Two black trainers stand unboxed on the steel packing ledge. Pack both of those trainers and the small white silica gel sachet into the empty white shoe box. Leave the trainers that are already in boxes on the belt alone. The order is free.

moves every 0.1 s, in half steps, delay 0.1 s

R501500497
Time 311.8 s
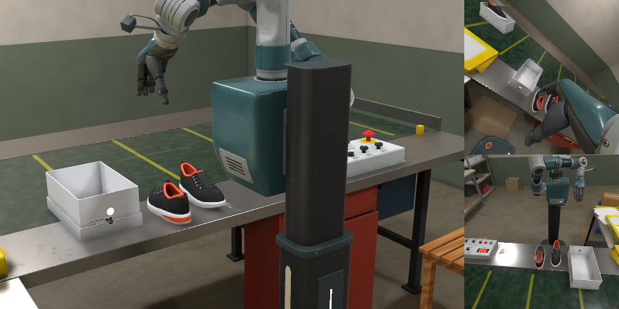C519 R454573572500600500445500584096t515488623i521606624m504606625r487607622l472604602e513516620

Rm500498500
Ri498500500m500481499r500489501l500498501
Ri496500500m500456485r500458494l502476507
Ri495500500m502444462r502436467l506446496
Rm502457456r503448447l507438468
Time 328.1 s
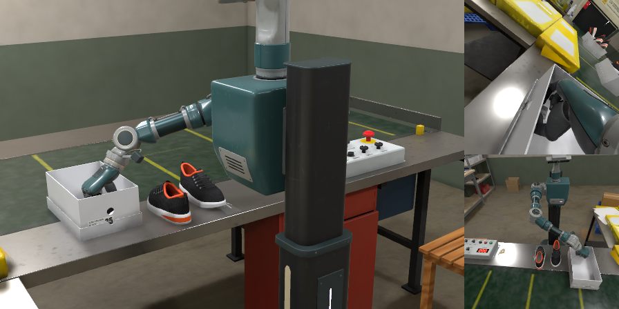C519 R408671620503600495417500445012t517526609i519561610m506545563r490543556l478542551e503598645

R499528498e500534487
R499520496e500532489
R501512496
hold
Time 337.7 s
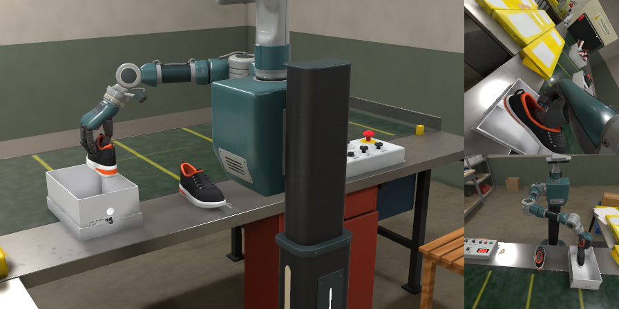C519 R402625632493599512418501442000t516538624i522554625m504553625r487549621l472551610e502576647

R440520492506502504500
R468522494
R490512497503500503500
R500500500
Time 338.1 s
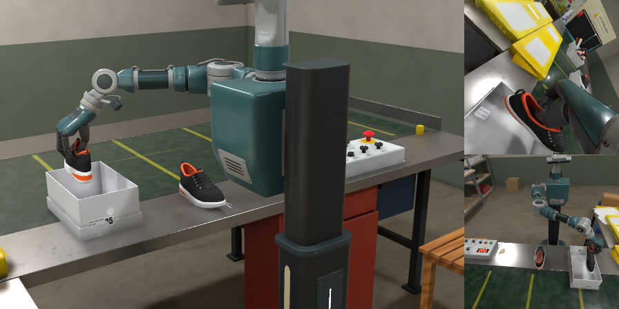C519 R390628630492599515418502443000t516539623i522554625m504553625r487549621l472551610e495579641

hold
hold
hold
R506518500497498510500
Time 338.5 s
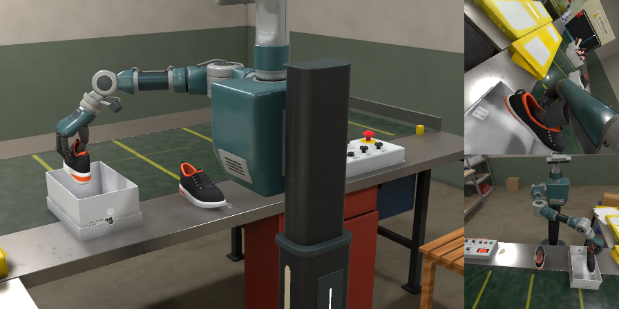C519 R390628631491598515418501443000t516539623i522554625m504553625r487549621l472551610e495578641

R511536502492496520500t500515495i499491497m500495498r501498499
R517554507489494527500e552562537
R517556507487494530500e551570530
R517560505487496530500e548580521
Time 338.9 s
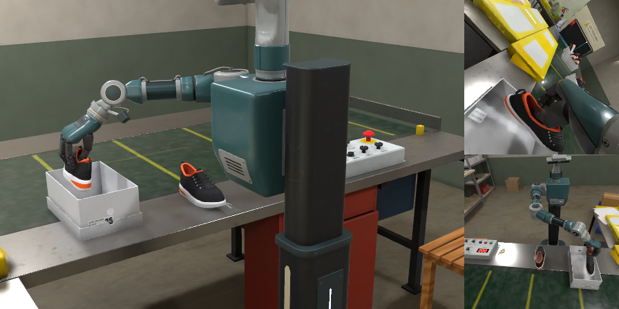C519 R392636631476597509421486441000t516538624i521554625m504553625r488548621l472551610e504589648

R512562504488498526500t500516493r500501500e541584508
R507560502492500520500
R504554501496500512500
R501540497498500507500
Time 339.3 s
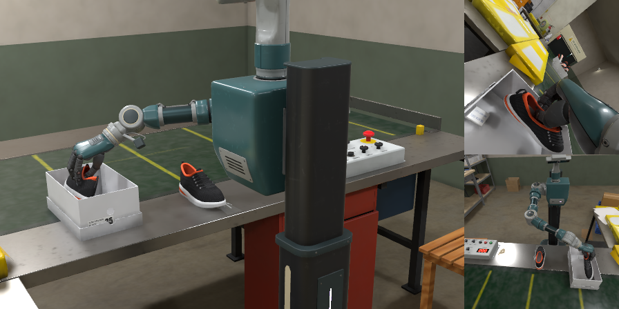C519 R393648632461592502425469442000t516538624i521554625m504552625r488549621l472551610e510604648

R499530498
R497522499
R499520498
hold
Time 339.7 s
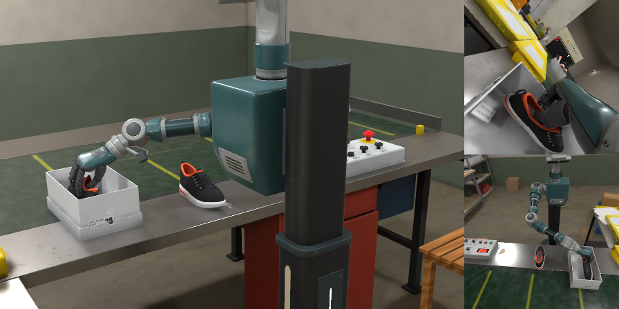C519 R393655633459591501426467442000t516538624i521554625m504552625r488549621l472551610e510609646

hold
hold
hold
R499500498t500512496i499493497m500497498
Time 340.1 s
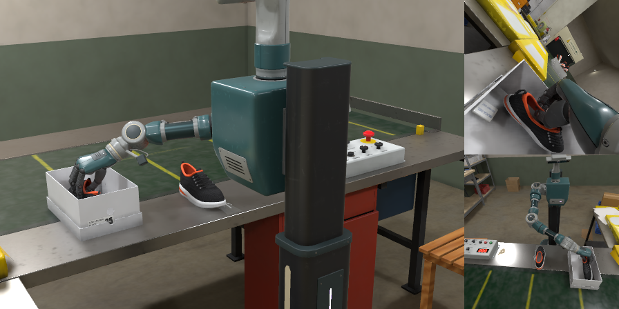C519 R393656632459591501425467442000t516538624i521553625m504552625r488549621l472551610e510609646

R499502498t500504499i500498499m500499499
Rt500499500i500501500m500501500l500501500
R501498496i500502500m500502500r500502500l500502500
R501494496t500499499i500502500m500503500r500503500l500503500
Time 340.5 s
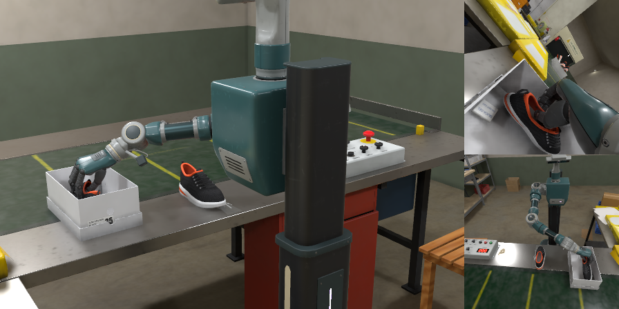C519 R393656633459591501425467442003t516536624i521554625m504553624r488549621l472552610e510609646

R501490496t500499499i500503500m500503500r500504500l500503500
R501488497t500495499i500506500m500507500r500508500l500505500
R502486499t499493500i500507500m500508501r500511501l500512500
R502480499t499492501l500510500
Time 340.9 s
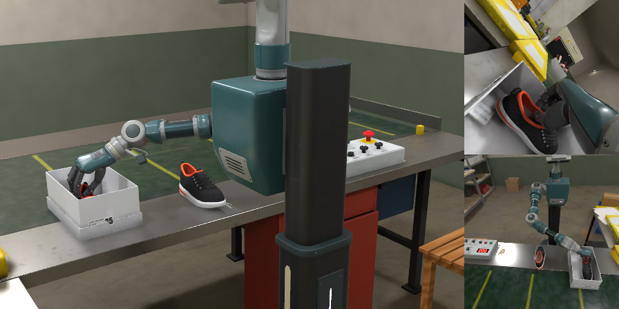C519 R393654632459591501426467442010t516534623i521559625m504558624r488555621l472556610e510608647

R503472501r500506501
R505458502l501503500e505472513
R510448505m500501500e509464518
R526448514501500497500t500502500
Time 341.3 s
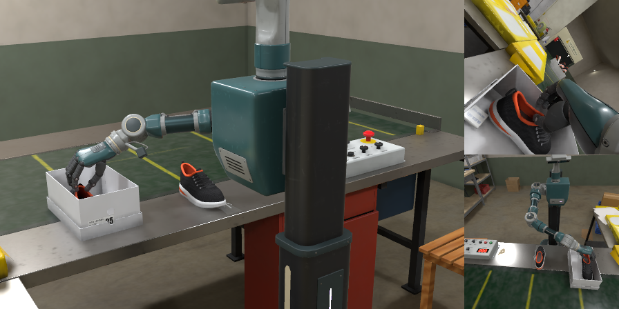C519 R393648633459591502426467442021t515527624i521563625m504563625r488563622l472566610e511602650

R544460522502500493500t500503500
R566474540503500490500
R580484550502498489500
R588492555502498489500e569484532
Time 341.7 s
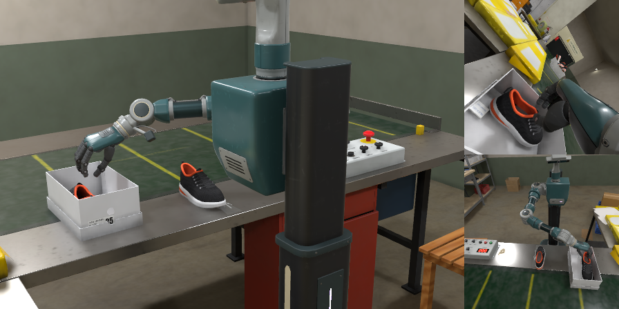C519 R404641639463593503424472441019t515530624i521563625m504563625r488563622l473566610e522597656

R588496555504498488500e570482528
R589498553506498487500e568484524
R589500551503498486500e566488519
R589498553503500486500e565486515
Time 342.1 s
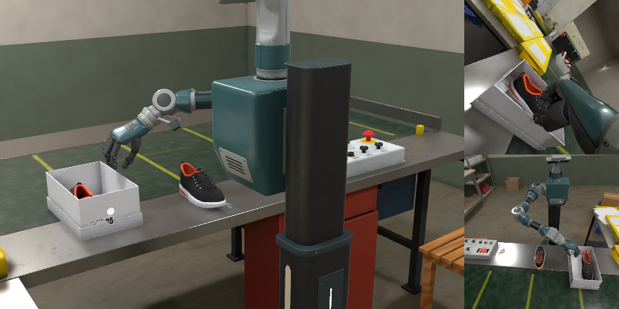C519 R422640651471595505423480440018t515530624i521563625m504563625r488563622l473566610e536594662

R589496553504500488500e564486513
R589498551504498488500e563488509
R589502551503498486500e560490506
R585504552505498485500e554490502
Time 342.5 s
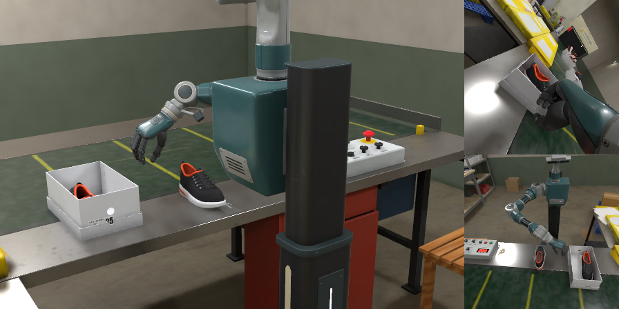C519 R441640663479597508422488439018t515530624i521563625m504563625r488563622l473566610e550591664

R585510552506498487500e553494500
R584516550504498488500e551496499
R580524545504498488500
R556530533
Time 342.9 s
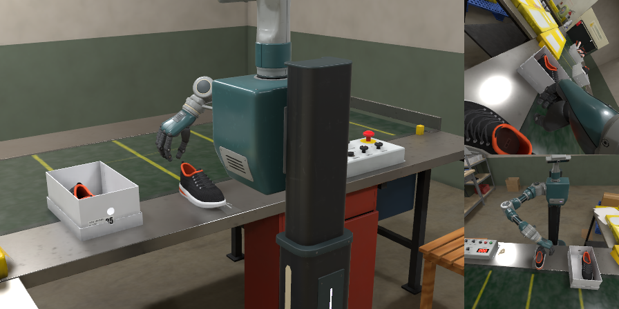C519 R459643674487599511422497438018t515530624i521563625m504563625r488563622l473566610e561590664

R530534517502500495500
R510526505
hold
R499500496
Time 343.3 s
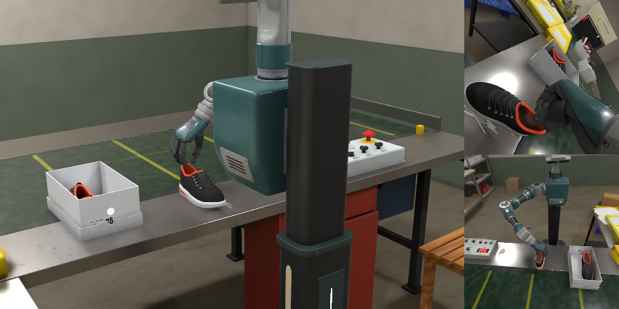C519 R465648678490599512422500437018t515530624i521563625m504563625r488563622l473566610e563592663

hold
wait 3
R497498497
hold
hold
